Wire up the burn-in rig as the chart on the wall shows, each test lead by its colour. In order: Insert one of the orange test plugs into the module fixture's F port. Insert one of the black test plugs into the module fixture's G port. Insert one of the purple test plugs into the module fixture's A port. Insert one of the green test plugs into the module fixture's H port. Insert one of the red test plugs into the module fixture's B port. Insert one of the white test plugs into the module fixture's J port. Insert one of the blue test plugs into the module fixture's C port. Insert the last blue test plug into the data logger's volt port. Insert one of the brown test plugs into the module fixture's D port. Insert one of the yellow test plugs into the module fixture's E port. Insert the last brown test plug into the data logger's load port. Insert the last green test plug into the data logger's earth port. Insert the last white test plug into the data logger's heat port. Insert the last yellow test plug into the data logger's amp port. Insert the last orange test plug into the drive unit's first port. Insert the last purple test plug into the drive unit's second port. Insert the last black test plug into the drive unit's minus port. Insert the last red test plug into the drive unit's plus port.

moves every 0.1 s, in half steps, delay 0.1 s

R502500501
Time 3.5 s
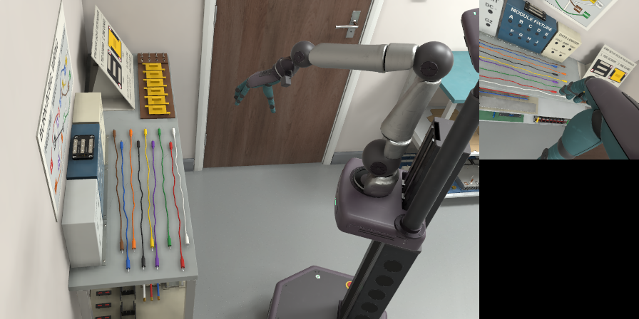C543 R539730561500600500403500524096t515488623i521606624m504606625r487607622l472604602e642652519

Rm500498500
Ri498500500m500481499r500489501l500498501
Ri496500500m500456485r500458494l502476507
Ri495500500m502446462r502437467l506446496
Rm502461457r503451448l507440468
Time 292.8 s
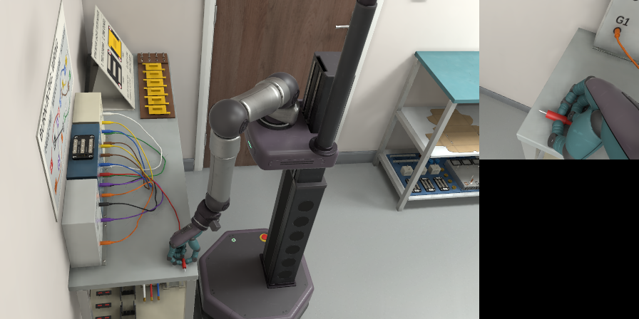C543 R492825471509591459402500478000t518535605i519557607m506543573r490540565l479539558e515692494

Rt500508497i501492497m500500497r500500497
Rm500500497r500500497l501500497
Rm500500497r500500497
hold
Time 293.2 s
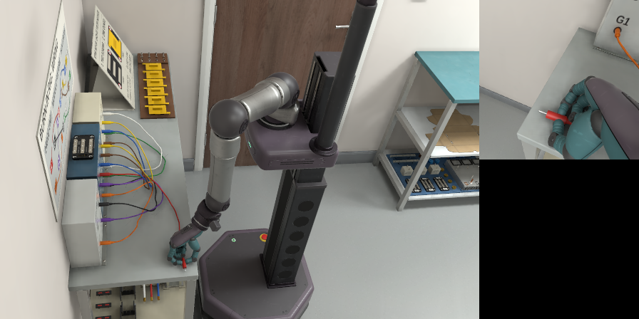C543 R492825471509591459402500478000t518535605i519557607m507543569r490540561l479539555e515693494

Rm500500497r500501497l500500498
hold
R502500504500502500500m500500497r500501497l500501498
R498486503499510497500
R491470506499520494500
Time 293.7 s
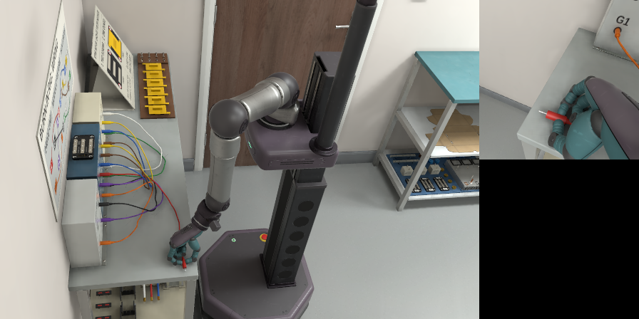C543 R492825471509591459402500478000t518535605i519557607m507543565r490541558l479539553e515692494

R481456507496532492500t501507497i501494497m500501499r499501499l500501499
R471448512494542491500t501504498i501497498
R463450512495548489500t501503499i501497499m500502499r500502499
R456452512495552489500m500501500r500501500l500501500e519452515
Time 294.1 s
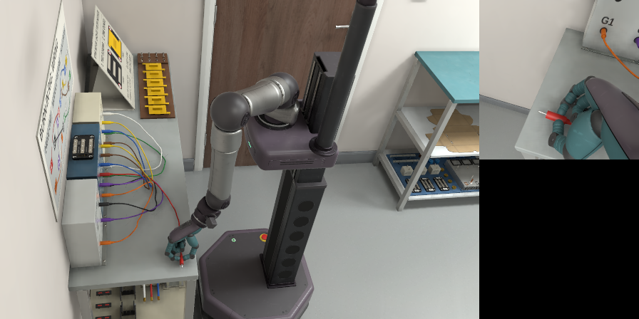C543 R490821471507590457401502489000t518535606i519557607m507544563r490542556l479541551e516687496

R453456513495552489500e523454513
R451460513495552489500t500504498i500496498e525460509
R451462513495550489500e526464508
R449464512495550489500e529468503
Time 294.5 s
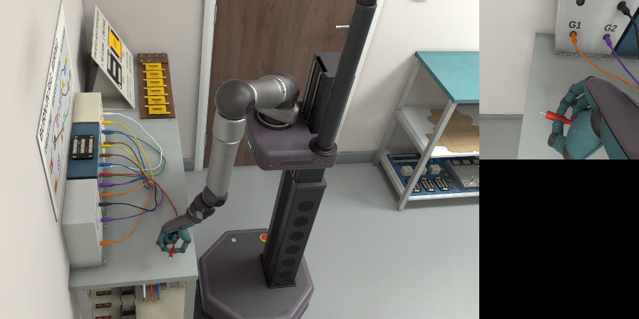C543 R482813473498588453402509520001t518535606i519557608m507545563r490543556l478542551e519679498

R448466514495552489500e534474499
R448466514495552489500e540480493
R449466512493552488500e547484487
R449466512493552488500t501504499e538488489
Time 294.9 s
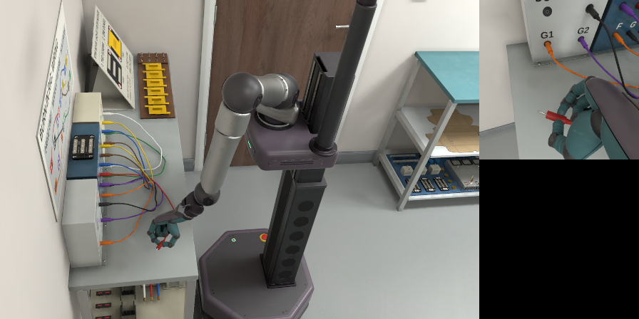C543 R473807475490587452412515546001t518535606i518557608m507545563r490543556l478542551e523674499

R450466508492550490500t501505499i501495498e508486505
R450468508492550490500t501504499i501496498e470480528
R452470511493552488500e437478549
R453470513494552487500e423480559
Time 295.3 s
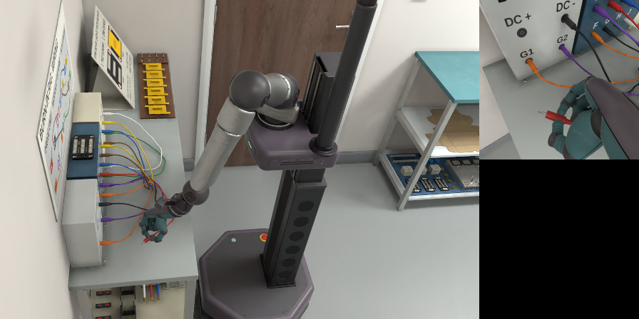C543 R465802476482586453429522567001t518535606i519557608m507545563r490543556l478542551e526672499

R455468511494552487500e426484559
R456468509496552488500
R460468507496552488500
R460468503494552487500
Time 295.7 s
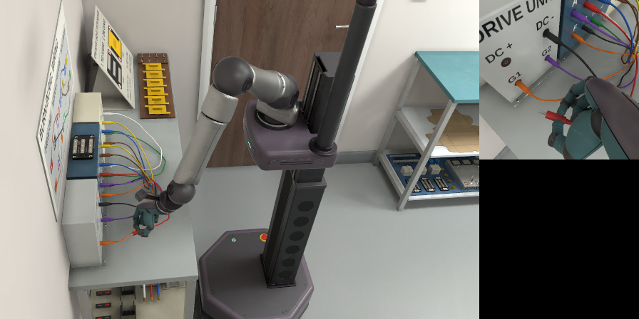C543 R456798478474586456452528583001t518535606i519557608m507545563r490543556l478542551e515669508

R452470497493550488500
R441474492495546489500
R434482490496536492500
R437490490497524493500
